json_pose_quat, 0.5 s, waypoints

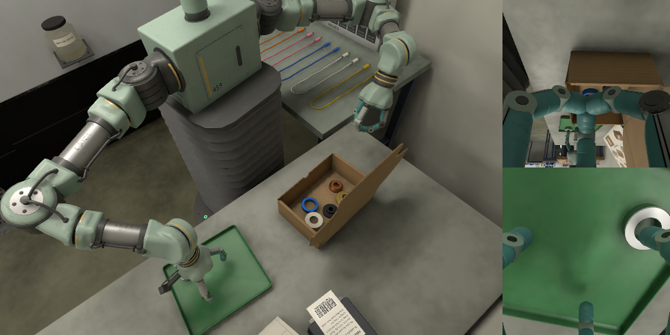R 386 -393 40, 4 3 -100, -89 46 -2, 111, tips 0 -63 146, 55 32 147, -54 31 147. L 430 220 149, 0 -47 -88, 87 44 -23, 0, tips 0 7 132, 6 -3 133, -5 -3 133. Base. Camera 719 -405 869, -49 34 -80, 68 72 -12
{"right": {"position": [0.386, -0.393, 0.040], "rotation": [0.026, -0.521, 0.853, 0.001], "gripper": 0.111, "thumb": [0.000, -0.063, 0.146], "index": [0.055, 0.032, 0.147], "middle": [-0.054, 0.031, 0.147]}, "left": {"position": [0.430, 0.220, 0.149], "rotation": [0.122, 0.486, 0.840, -0.209], "gripper": 0.000, "thumb": [0.000, 0.007, 0.132], "index": [0.006, -0.003, 0.133], "middle": [-0.005, -0.003, 0.133]}, "base": [0.000, 0.000, 0.000]}

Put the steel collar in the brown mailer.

{"right": {"position": [0.345, -0.431, 0.071], "rotation": [0.004, -0.571, 0.821, -0.001], "gripper": 0.110, "index": [0.055, 0.031, 0.147], "middle": [-0.055, 0.031, 0.147]}, "left": {"rotation": [0.123, 0.486, 0.839, -0.209], "thumb": [0.000, -0.002, 0.125], "index": [-0.008, 0.004, 0.122], "middle": [0.009, 0.005, 0.122]}}
